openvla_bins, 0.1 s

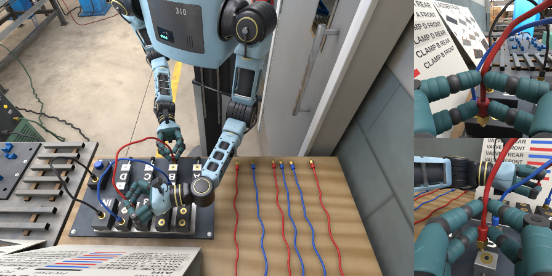R -114 51 788, 22 74 -64, -98 16 -16, 2, tips 18 -7 132, 19 12 132, -19 11 131, -19 -12 131. L -230 181 653, -99 14 -2, -12 -72 68, 1, tips 19 8 107, 19 -9 109, -19 -11 108, -19 12 108. Base. Camera 1591, -6 -64 -77

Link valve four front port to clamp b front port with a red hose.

127 130 128 128 128 130 0 128 128 128 128 128 128 128 128 128 128 128 128 121 128 132 128 127 126 0 128 128 128 128 128 128 128 128 128 128 128 128 128 128 128
